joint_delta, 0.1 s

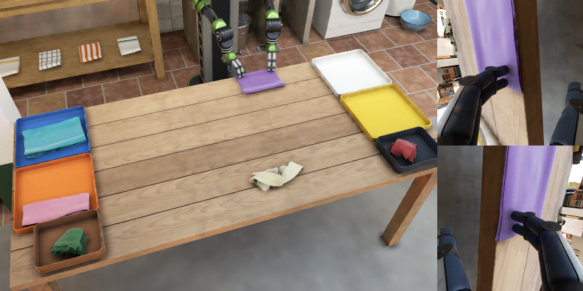R joints -14 -2 77 1 -63 -6, 541 -93 10, 74 26 -62, 58 21 79, 90, tips 0 -97 132, 12 10 147, -12 10 147. L joints -14 -2 76 2 -63 -7, 542 90 10, 74 -28 -62, -58 22 -79, 90, tips 0 97 132, 12 -10 147, -12 -10 147. Torso joints 765. Base. Camera 2173 -738 1393, -64 21 -74, 31 95 0

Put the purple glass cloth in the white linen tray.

R499502492500505501499t500500500i500500500m500499500 L499501495500503501499t500500500i500501500m500500500 B500500500
